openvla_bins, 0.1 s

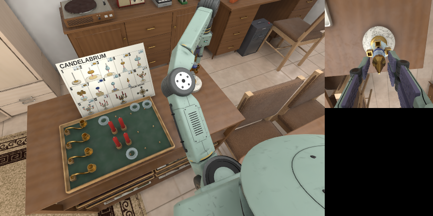R 179 -268 839, -2 55 84, -31 -80 52, 36. Base. Camera 763, 2 -55 -83

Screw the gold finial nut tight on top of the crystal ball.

128 128 128 129 111 102 77 128 128 128
